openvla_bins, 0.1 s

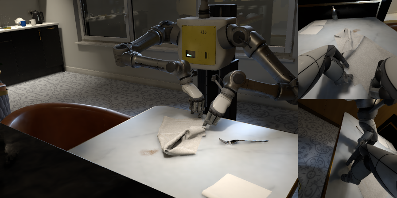R 228 68 1488, 1 91 40, 54 34 -77, 19, tips 15 26 135, 16 76 136, 7 47 80, -11 43 72. L 255 106 1380, -36 75 55, 37 -42 83, 13, tips 15 -30 134, 16 -71 136, 7 -47 80, -11 -43 72. Camera 588, -6 -94 -33

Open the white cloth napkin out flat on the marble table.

128 127 129 128 128 128 44 128 128 128 128 128 128 128 128 128 128 128 128 128 128 128 128 128 128 34 128 128 128 128 128 128 128 128 128 128 128 128
